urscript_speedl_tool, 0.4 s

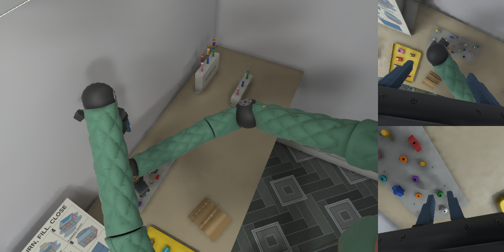R -236 1074 451, 1 100 0, 67 0 -74, 26. L -247 702 464, 0 100 0, 33 0 94, 110. Base. Camera 1123, -2 80 60, 100 2 0

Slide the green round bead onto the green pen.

speedl(in_tool([-0.001, -0.001, 0.003, 0.00, 0.00, 0.00]), a=5) # right
rq_move(196) # right
speedl(in_tool([-0.001, 0.002, 0.000, 0.00, 0.00, 0.00]), a=5) # left
rq_move(0) # left
set_base([0.000, 0.000, 0.000])
